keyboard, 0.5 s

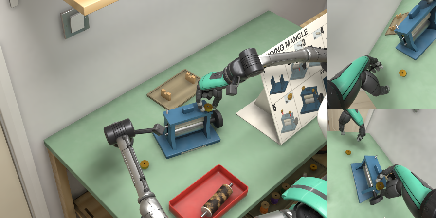R 142 1011 1043, 0 100 0, -91 0 41, 3, tips 1 33 125, 29 58 125, 7 44 69, -10 42 62, -21 40 56. L -103 1065 910, 0 100 0, 14 0 -99, 56, tips 15 -11 124, 21 -82 126, 4 -82 125, -13 -83 121, -28 -85 109. Base. Camera 1967, 0 70 71, 100 -1 0

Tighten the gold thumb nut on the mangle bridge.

R> x3 thumb 7 -1 -1 index -6 3 0 L> x1
